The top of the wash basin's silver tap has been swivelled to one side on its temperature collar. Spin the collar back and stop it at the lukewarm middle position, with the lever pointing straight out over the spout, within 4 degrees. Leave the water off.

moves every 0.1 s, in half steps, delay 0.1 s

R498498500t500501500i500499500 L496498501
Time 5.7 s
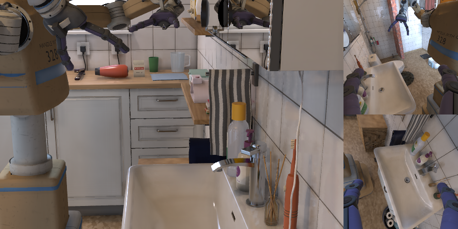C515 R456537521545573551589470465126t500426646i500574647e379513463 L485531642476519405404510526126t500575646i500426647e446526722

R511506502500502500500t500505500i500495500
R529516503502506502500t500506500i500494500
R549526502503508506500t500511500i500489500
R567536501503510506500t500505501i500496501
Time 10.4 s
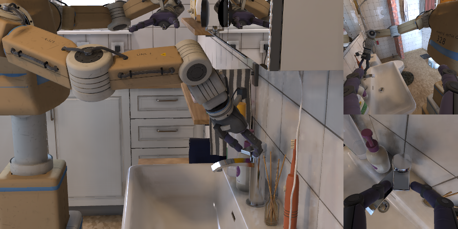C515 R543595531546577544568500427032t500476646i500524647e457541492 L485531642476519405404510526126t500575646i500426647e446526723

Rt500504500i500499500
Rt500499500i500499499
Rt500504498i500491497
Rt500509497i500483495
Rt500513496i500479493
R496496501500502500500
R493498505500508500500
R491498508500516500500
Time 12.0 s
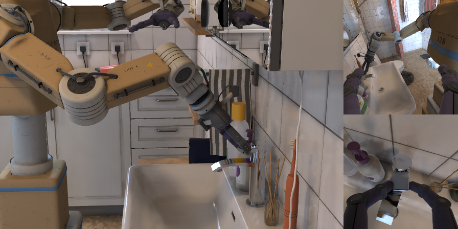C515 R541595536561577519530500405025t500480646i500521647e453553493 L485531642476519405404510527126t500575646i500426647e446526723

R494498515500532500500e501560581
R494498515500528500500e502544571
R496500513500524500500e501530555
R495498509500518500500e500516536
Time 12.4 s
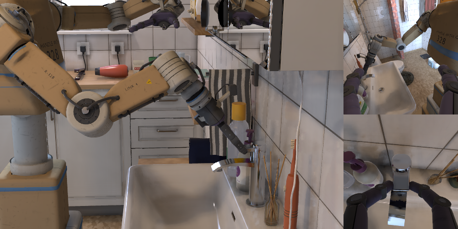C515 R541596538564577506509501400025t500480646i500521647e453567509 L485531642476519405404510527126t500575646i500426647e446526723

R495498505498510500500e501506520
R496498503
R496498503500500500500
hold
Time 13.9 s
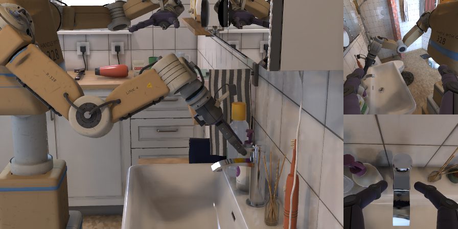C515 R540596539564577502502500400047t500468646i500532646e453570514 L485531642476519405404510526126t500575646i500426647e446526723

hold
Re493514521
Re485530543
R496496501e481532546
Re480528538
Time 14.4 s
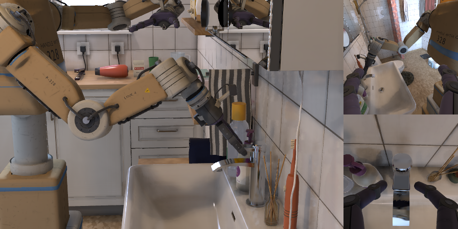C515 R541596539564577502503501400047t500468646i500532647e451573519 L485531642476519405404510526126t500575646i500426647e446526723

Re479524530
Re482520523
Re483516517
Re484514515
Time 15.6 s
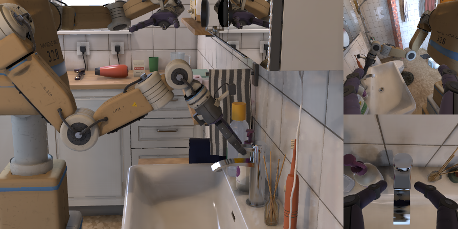C515 R540595539564577502503501400047t500468646i500532647e442583534 L485531642476519405404510527126t500575646i500426647e446526723

R443446489500492500500
R430440481500486500500e491504518
R419440475500482500500e494502525
R427452476500482502500e500498526
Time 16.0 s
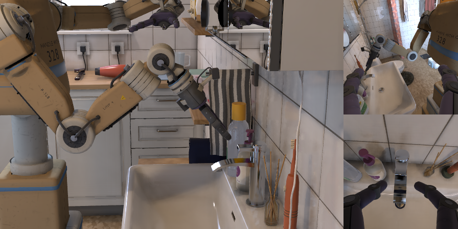C515 R528584537565576506508500400047t500468646i500532647e439584536 L485531643476519405404510527126t500575646i500426647e446526723

R442464479498486502500e508494521
R465478486498492502500e508492511
R487492494500496502500e506494501
R497496496e506496497
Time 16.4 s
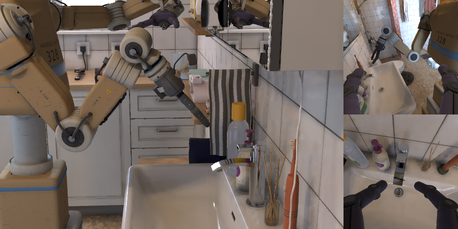C515 R516576534564576512519500402047t500468646i500532647e439584542 L485531643476519405404510527126t500575646i500426647e446526723

Re506498497
hold
hold
hold
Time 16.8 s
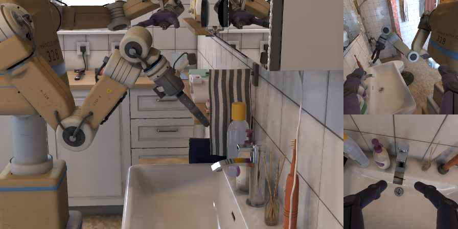C515 R516576533563577513520501402047t500468646i500532647e440584541 L485531642476519405404510527126t500575646i500426647e446526723

hold
hold
hold
hold
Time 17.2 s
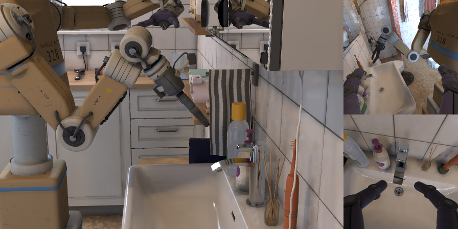C515 R516576533563577513519501402047t500468646i500532647e440584541 L485531642476519405404510526126t500575646i500426647e446526723

hold
hold
hold
hold
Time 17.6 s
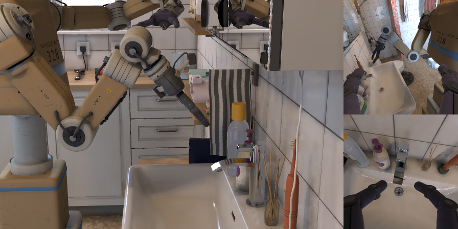C515 R516576533563577513519501402047t500468646i500532647e440584541 L485531642476519405404510526126t500575646i500426647e446526723

done
